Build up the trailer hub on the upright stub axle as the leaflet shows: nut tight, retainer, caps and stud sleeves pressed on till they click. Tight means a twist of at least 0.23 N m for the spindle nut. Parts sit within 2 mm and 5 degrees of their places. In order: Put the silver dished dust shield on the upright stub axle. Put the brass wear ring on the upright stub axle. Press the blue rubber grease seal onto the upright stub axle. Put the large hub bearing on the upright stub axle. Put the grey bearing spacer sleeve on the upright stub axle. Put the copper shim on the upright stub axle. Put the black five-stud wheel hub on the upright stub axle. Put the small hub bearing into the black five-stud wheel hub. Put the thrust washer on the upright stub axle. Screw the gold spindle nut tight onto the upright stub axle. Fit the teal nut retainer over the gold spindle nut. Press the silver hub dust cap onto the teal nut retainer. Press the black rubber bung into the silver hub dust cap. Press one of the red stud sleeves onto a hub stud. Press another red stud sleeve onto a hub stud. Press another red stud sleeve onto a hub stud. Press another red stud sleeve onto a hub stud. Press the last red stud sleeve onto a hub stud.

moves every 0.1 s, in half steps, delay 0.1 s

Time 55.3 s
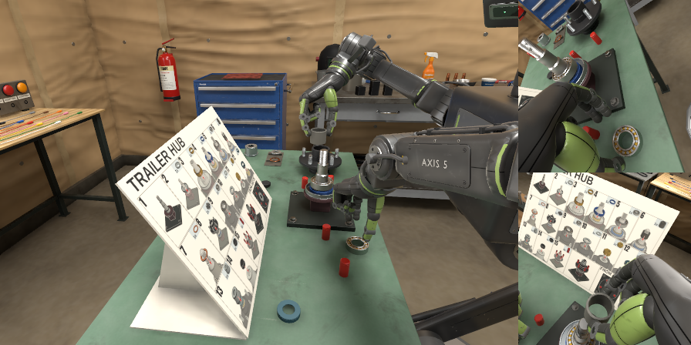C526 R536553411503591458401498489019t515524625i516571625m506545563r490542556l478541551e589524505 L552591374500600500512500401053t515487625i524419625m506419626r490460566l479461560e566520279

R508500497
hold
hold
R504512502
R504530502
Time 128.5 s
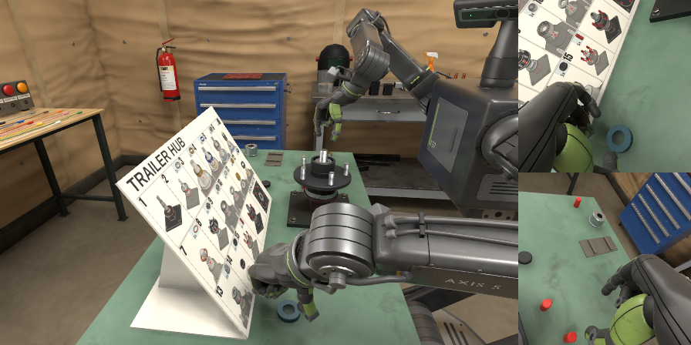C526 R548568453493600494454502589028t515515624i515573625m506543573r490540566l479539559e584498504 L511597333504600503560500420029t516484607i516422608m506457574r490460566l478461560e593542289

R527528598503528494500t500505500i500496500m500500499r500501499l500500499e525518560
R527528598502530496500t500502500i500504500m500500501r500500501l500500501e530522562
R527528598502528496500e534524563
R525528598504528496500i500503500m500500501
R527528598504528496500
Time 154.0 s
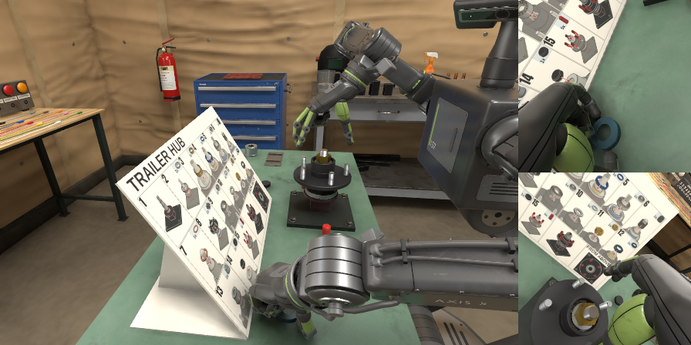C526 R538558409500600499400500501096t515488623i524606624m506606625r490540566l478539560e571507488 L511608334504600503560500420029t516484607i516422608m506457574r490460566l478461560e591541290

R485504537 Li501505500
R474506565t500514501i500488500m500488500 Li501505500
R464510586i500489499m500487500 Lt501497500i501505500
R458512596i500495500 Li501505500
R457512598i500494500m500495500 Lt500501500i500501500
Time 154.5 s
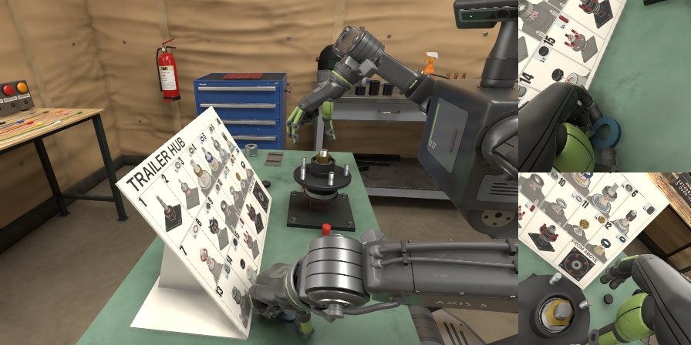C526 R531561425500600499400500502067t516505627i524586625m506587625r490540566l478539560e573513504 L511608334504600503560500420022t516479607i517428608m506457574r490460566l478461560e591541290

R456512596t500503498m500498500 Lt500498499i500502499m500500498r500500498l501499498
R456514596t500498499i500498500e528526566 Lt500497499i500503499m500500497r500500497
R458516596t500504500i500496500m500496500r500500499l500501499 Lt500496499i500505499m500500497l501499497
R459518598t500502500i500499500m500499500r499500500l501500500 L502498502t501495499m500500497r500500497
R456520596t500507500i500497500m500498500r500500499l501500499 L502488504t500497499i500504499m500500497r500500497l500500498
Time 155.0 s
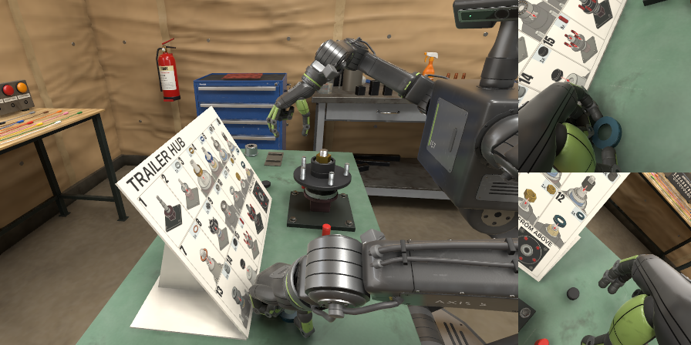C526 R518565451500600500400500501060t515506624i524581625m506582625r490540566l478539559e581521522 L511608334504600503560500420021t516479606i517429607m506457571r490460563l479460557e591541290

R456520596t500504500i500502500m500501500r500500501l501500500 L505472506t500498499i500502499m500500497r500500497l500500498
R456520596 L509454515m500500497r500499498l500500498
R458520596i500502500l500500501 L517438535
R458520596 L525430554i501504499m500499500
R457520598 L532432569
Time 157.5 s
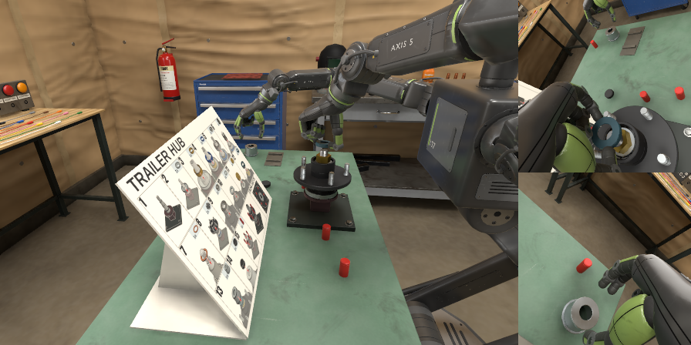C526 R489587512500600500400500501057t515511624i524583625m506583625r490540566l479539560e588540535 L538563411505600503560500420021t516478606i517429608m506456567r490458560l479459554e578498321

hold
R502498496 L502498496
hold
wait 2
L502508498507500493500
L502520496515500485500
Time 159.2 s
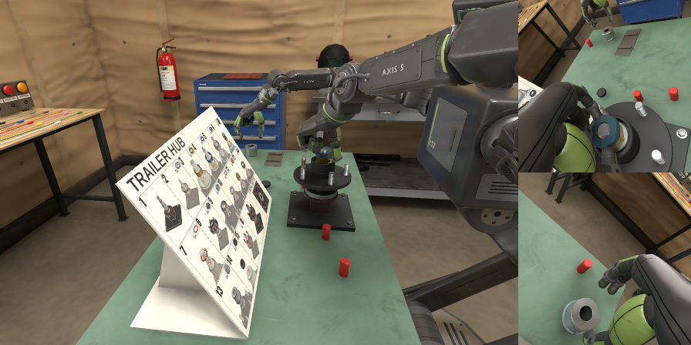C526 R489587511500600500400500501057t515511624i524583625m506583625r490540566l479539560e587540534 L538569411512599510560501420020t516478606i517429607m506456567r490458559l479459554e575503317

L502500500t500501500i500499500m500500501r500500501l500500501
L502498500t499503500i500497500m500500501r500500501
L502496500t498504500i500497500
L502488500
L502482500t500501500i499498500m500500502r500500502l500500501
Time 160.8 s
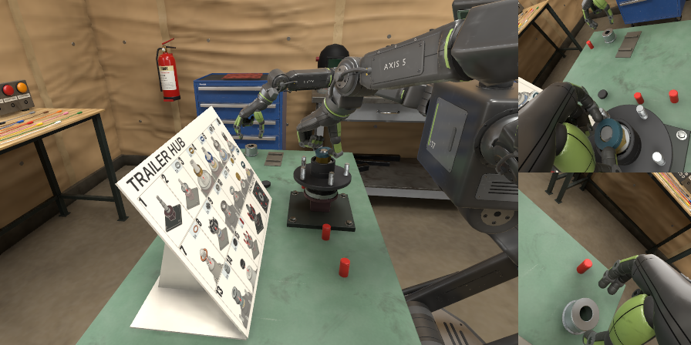C526 R489587511500600500400500501057t515511624i524583625m506583625r490540566l479539560e587540534 L538566411512599510560501420021t516479606i517430607m506457574r490460566l479461560e575503317

L504504498t501496499i501504499m500500497
L504510498i501505499m500500497r500500497l500500497
L504516500t500496499i501506498m500500497r500500497
L504522500t500495499i501507498m500500497l501499498
L504526500500502498500m500500497r500500497l501499498
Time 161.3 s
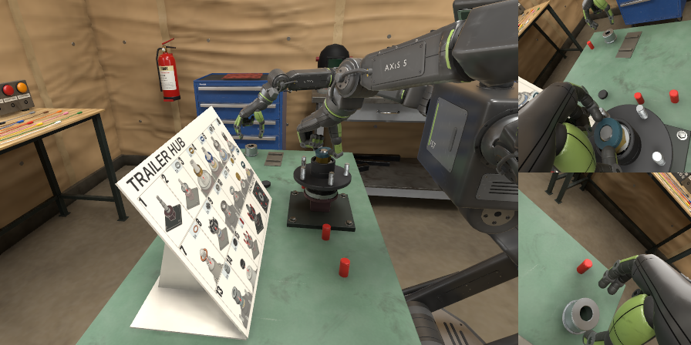C526 R489587511500600500400500501057t515511624i524583625m506583625r490540566l479539560e587540534 L538567411511599511560502420020t517478606i517429606m506457569r491460561l479461555e575503317

L504530500
L504530500m500500497r499500497l500500498
hold
L504524498m500500497r500499498l500499498
hold
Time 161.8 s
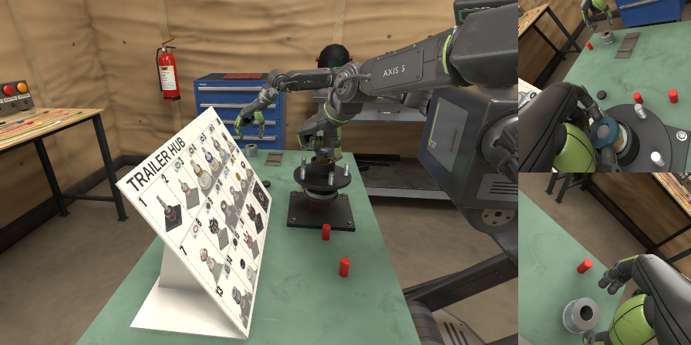C526 R489587511500600500400500501057t515511624i524583625m506583625r490540566l479539560e587540534 L538569411511599511559503419020t517478606i518430605m507456565r490460558l479460552e575504317

hold
L504524498m500499499r499499499l500499499
L504526498
L504526496
Lt500496499i500507500m500499500r500499500
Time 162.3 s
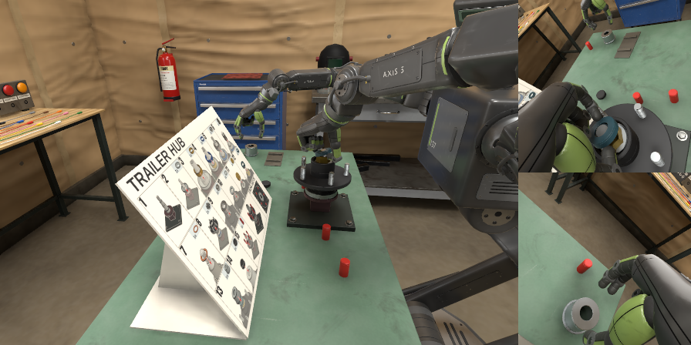C526 R489587511500600500400500502057t515511624i524583625m506583625r490540566l479539560e587540534 L538571411511599511559502419021t517478606i517429606m506456563r490458556l478458551e574504318

Lt500497499i501506500m500500502r500499501l500501501
Li501506500m500501503r500500502l500501502
Ll501501502
Lm500501503r500501502l501501502
L502498498500500500500m500500503
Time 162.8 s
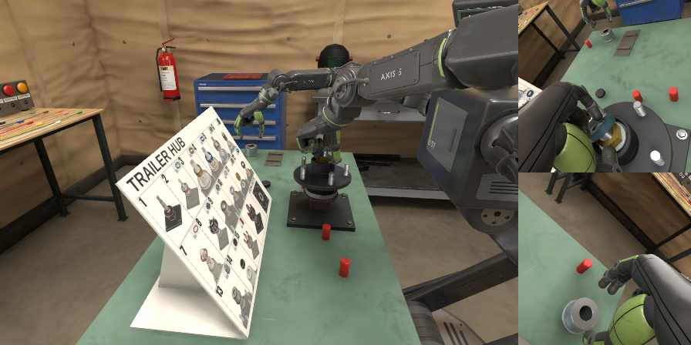C526 R489587511500600500400500502057t515511624i524583625m506583625r490540566l479539560e587540534 L538571411511599511559502419021t517478606i517428607m507456563r490458558l478459553e574504318

Lt499497500
Li500507498m500500502
Lt499496499i501507497m500500501l500499500
Li501508497m500499500r500499499l500499499
L502502498t500495499m500499499r500499498
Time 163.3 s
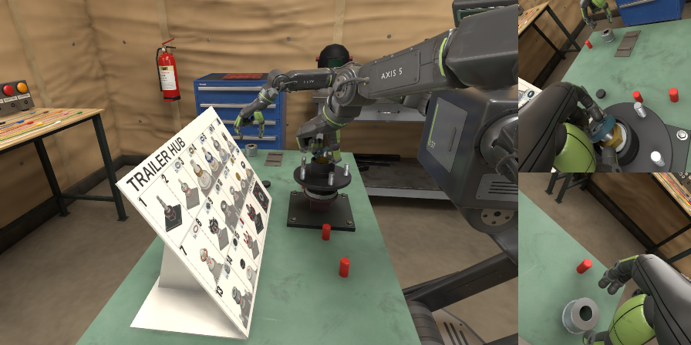C526 R489587511500600500400500501057t515511624i524583625m506583625r490540566l479539560e587540534 L538570411511599511559502419021t517478607i517429607m506455565r490458559l478459553e574504317

Li502509497m500499498r500499498l500499498
Lr500499498
Lm500500498
Li501509497
Lr500500499
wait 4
Li501509496
hold
hold
hold
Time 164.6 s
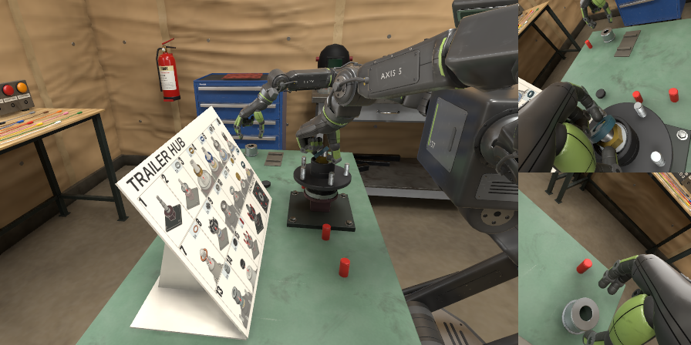C526 R489587511500600500400500501057t515511624i524583625m506583625r490540566l479539560e587540534 L538570411511599511559502420021t517479607i517429607m506455563r490457556l478458551e574504318

Lt499495499
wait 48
L502500498t500497500i501506498
L502498498t500499500i500501500
Lt500502500i500498500
L502494498t499504500i499496500
L502484498t498504500i500496500
L502474498t500503500i500497500m500500501r500500501l500500501
L502468500i500498500m500501505r500501502l501502503
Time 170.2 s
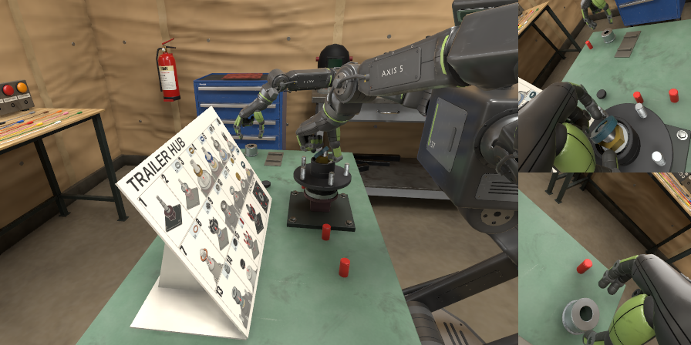C526 R489587511500600500400500501057t515511624i524583625m506583625r490540566l479539560e587540534 L538567411511599511559502419028t515483607i517425607m506455563r490457556l478458551e575503317

L502468500t501500500m500501506r500502506l500501503
L502468500m500500506r500501504l501502505
L502470498m500500506r500503504
L502480498m500500505r500502503l500500503
Lr500500504l500500502
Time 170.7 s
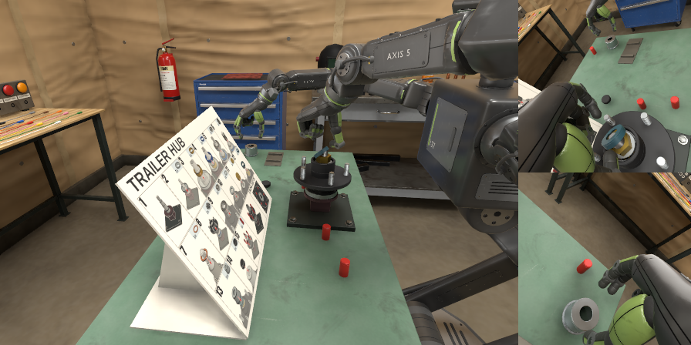C526 R489587511500600500400500501057t515511624i524583625m506583625r490540566l479539560e587540534 L538560411511599511559502419028t516483607i516424607m506456572r490461563l479461557e577503316

Lr500499503l500500502
Lm500500501
hold
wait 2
L502500502
hold
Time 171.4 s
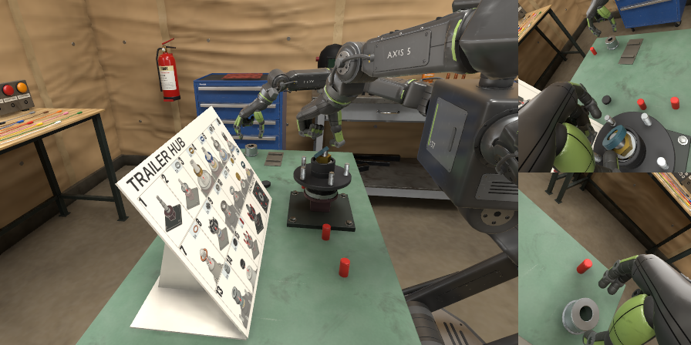C526 R489587511500600500400500501057t515511624i524583625m506583625r490540566l479539560e587540534 L538560411511599511559502419028t516483607i516424607m506456574r490460566l478461559e576502317

L502498500
hold
hold
R512490479496494498500t500503500i500498500m500499500r500500499l500500499 L490498481500504502500
R522484456492490497500t500508500i500496500m500497500r500500497l500500498 L478500460498506504500
R528478435488486495500t500503500i500498500m500499500r500500499l500500499 L474504436496510504500
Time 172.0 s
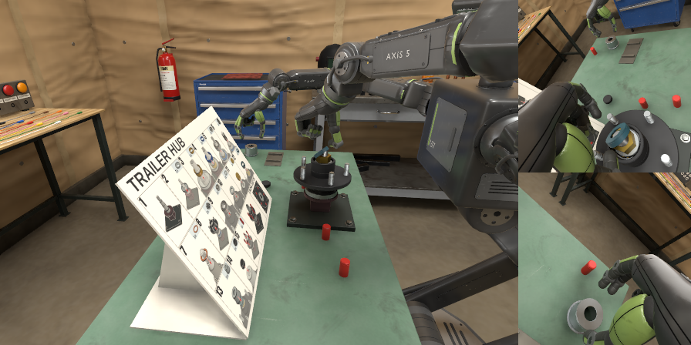C526 R491585507501600497400501498052t515514624i524581625m506581625r490540565l479539559e588540535 L535560407510599510557503418028t516483607i516424607m506456574r490460566l478461559e577505314

R535474421483480491500t500499500r500500501l500500501 L477508420496512504500
R538472414481478492500i500501500 L488514413496514504500
R540472412481478492500 L504520409495514507500
R540472414481478492500 L516522410495514507500
R540474414481478492500 L522524414494514505500
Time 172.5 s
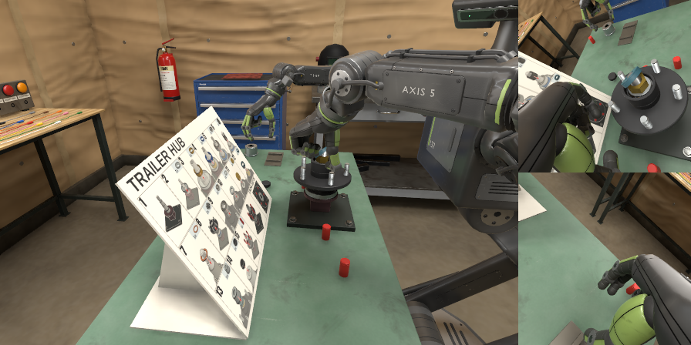C526 R502578483511598482403506477053t515513624i524581625m506581625r490540566l478539560e588539534 L533565383506600506546502411028t516483607i516424607m506456574r490460566l478461559e585521298

R538474414481480492500 L525524415494514505500
R537474416481480492500e487492487 L527524415495516507500
R539472416481478492500e485492485 L527524419495514507500
R538472414481478492500e478504482 L525522425496512504500
R539474416481480492500e476506480 L519516442496510502500
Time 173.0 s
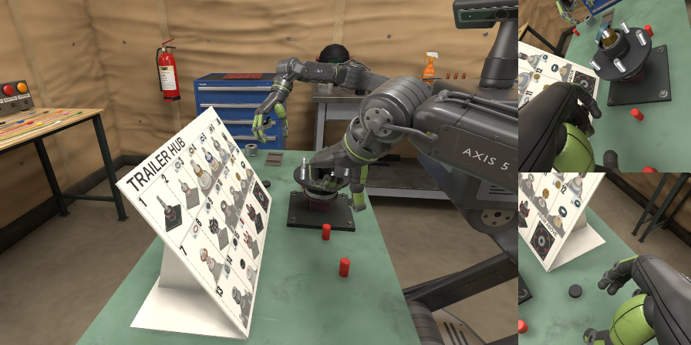C526 R513571458523592468410508457053t515513624i524581625m506581625r490540566l478539560e583539531 L539572360501600502534502406028t516483607i516424607m506456574r490460566l478461559e599542288

R537476416481480492500 L513512461496508502500
R537474416481478492500 L508504481
R539474416481478492500
R539474418481480494500
R539474418481480494500
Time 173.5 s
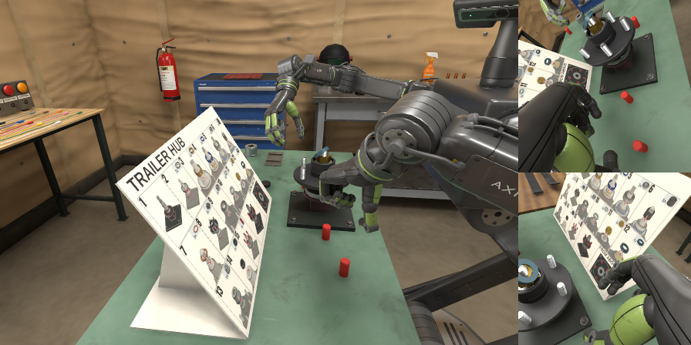C526 R523564434537583459421505439053t515513624i524581625m506581625r490540566l478539560e576541523 L540574355500600501531501405028t516483607i516424607m506456574r490460566l478461559e602547287

R539474418481480492500e468506461
R535476423483480491500e473506462
R527482439488484495500e479508470
R519488460490490497500
R510492481
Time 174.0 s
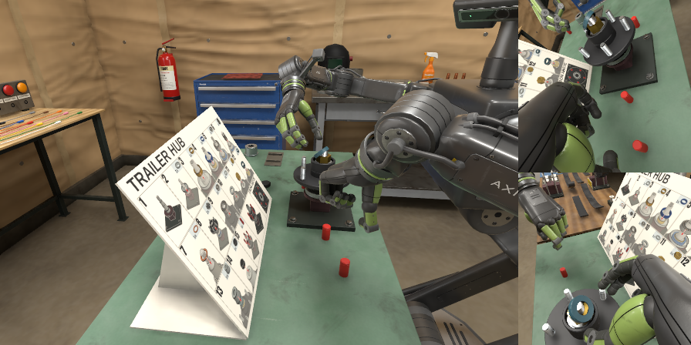C526 R531559415549575456433501426053t515513624i524581625m506581625r490540566l478539560e569543514 L540574355500600501531501405028t516483607i516424607m506456574r490460566l478461559e601547287

hold
hold
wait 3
R504498504
R505498506 L502496504
hold
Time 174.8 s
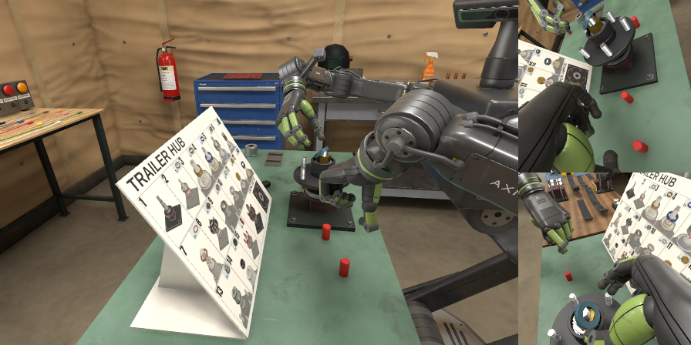C526 R532559415549575455433500426053t515513624i524581625m506581625r490540566l478539560e569543514 L540574355500600501531501405028t516483607i516424607m506456574r490460566l478461559e601547287

hold
hold
R508506497
R513514493
R515518491498500498500
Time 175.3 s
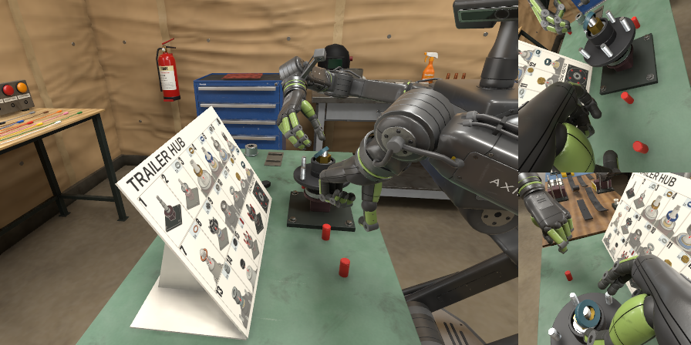C526 R533560414549575455433500426053t515513624i524581625m506581625r490540566l478539560e569544515 L540573355500600501531501405028t516483607i516424607m506456574r490460566l478461559e601546287

R515518493
R515516493
R513512493
R510506497
hold
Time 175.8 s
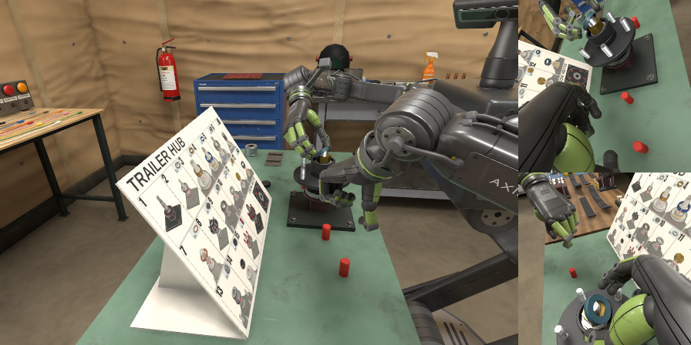C526 R536564412550574455433500426053t515513624i524581625m506581625r490540566l478539560e569546515 L540573355500600501531501405028t516483607i516424607m506456574r490460566l478461559e601546287

hold
hold
Rt500505500i500495500m500495500
hold
Rt500505500i500495500m500495500
Rt500504500i500495500m500495500
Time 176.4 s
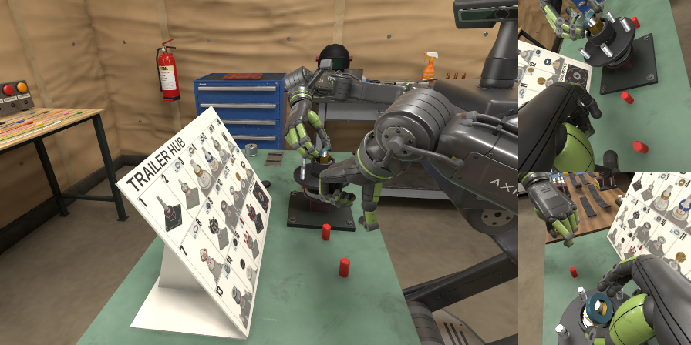C526 R536565412550574455433500426044t515518625i524576625m506576625r490540566l478539560e569546515 L540573355500600501531501405028t516483607i516424607m506456574r490460566l478461559e601546287

Rt500504500i500495500m500495500
Rt499504500i500495500m500495500
Rt499504500i500495500m500495500
Rt500501500i500501500m500498500
R502498502500498500500t500504499i500499499r500500499l501500499 L502498502
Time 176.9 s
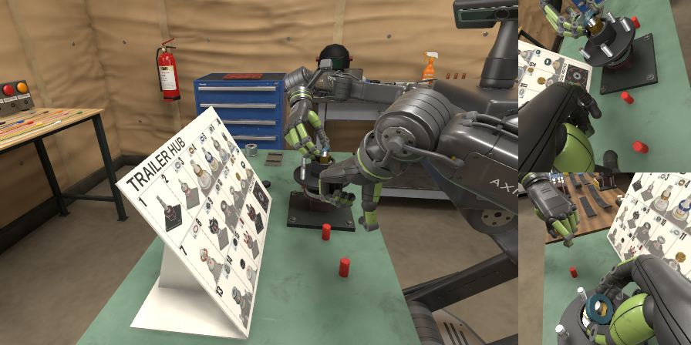C526 R536564412550574454433500426035t515521625i524571626m506571625r490540566l478539560e569546515 L540573355500600501531501405028t516483607i516424607m506456574r490460566l478461559e601546287

Rt501509498i499496499m500497499r500500497l501500497
Rt501510498i499495499m500496498
Rt501510498i499494499m500495498r500500497l501500497
R502492502r500500497l501500497
R498482504r500500497
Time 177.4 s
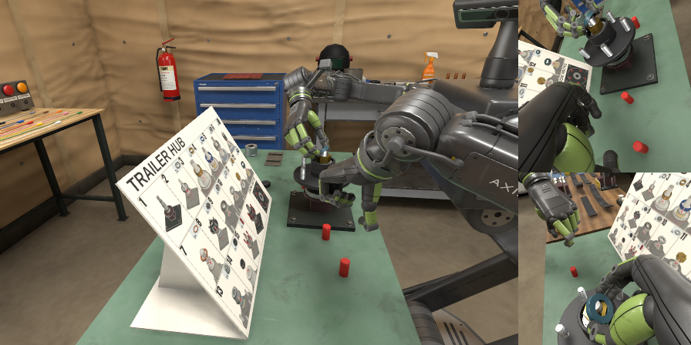C526 R536564412550574455433500426033t515523624i524571625m506571625r490540562l479539556e569546515 L540574355500600501531501405028t516483607i516424607m506456574r490460566l478461559e601546287

R497474506r500500497l500500498
R497472506r500500497l500500498
R498476504507504505500
R504486500515510513500r500501498l500501498
R510492495522514518500
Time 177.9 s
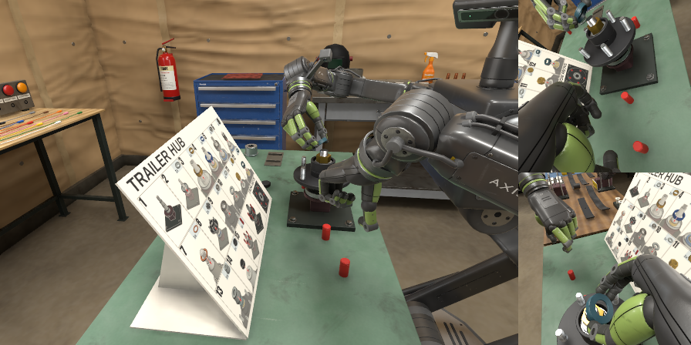C526 R535559413545578458431501428033t515523624i524571625m506571625r491540558l479539553e569540514 L540574355500600500531501405028t516483607i516424607m506456574r490460566l478461559e601546287

R512494495526514520500e509434493
R512494495526514520500r499501499l500501499e511430487
R512494495526514520500
R512496495526514520500
R509496493526514522500r500501499l500501499
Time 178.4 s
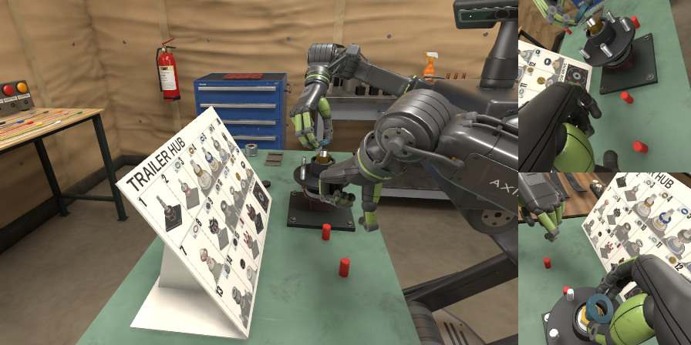C526 R537559411524593474421504439033t515523624i524571625m506571625r490541557l478541551e572522511 L540574355500600501531501405028t516483607i516424607m506456574r490460566l478461559e601546287

R509496493526514522500
R512496495526514520500
R512496495526514520500
R509496493526514520500
R508498495520510516500
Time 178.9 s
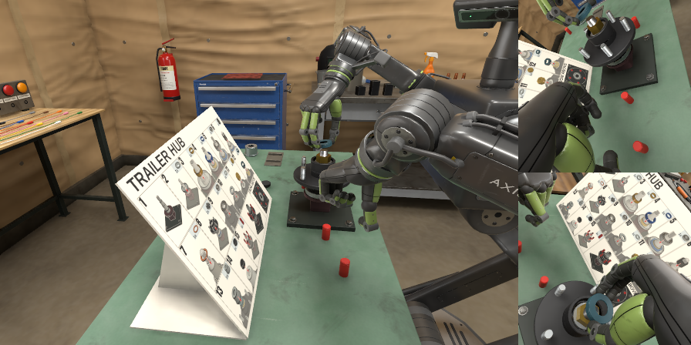C526 R538559410503600496413501451033t515523624i524571625m506571625r490542556l478542551e575507500 L540574355500600500531501405028t516483607i516424607m506456574r490460566l478461559e601546287

hold
R502498504502502502500
hold
hold
R502500500
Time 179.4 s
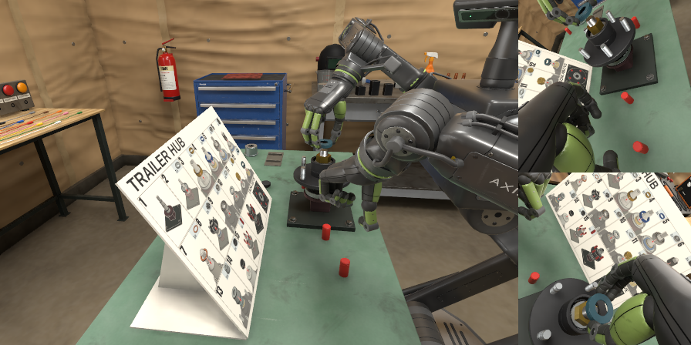C526 R538559410500600501412500453033t515523624i524571625m506571625r490542556l478542551e576505498 L540574355500600500531500405028t516483607i516424607m506456574r490460566l478461559e601546287

R504504500498500502500
R504508502497500506500
R504508502497500506500
R502508502498500504500
R502508502498500504500
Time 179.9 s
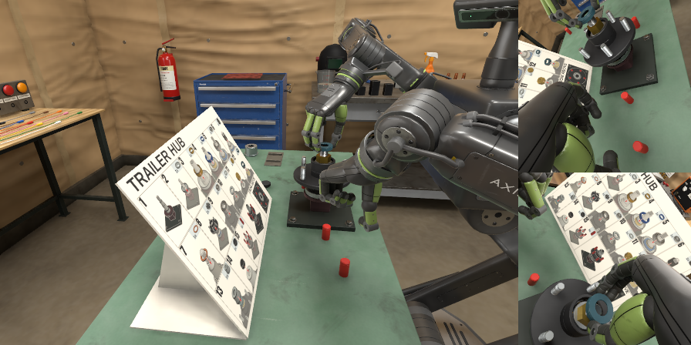C526 R538561409496600499412496453033t515523624i524571625m506571625r490542556l478542551e576505499 L540574355500600501531501405028t516483607i516424607m506456574r490460566l478461559e601546287

R502508502
R502508502
R502510502
R502510502
R502508502
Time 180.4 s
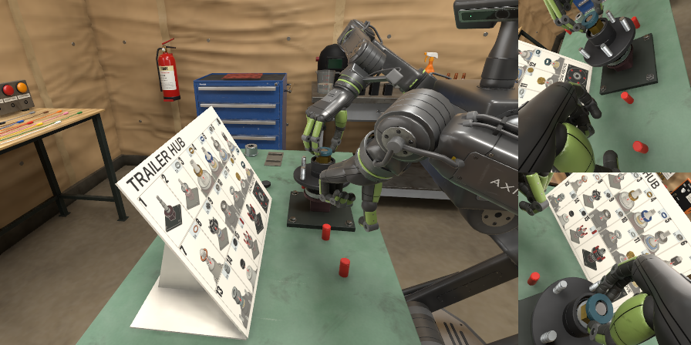C526 R538564409495600498412494453033t515522624i524571625m506571625r490542556l478542551e575506499 L540574355500600501531501405028t516483607i516424607m506456574r490460566l478461559e601546287

R502498502
hold
hold
hold
hold
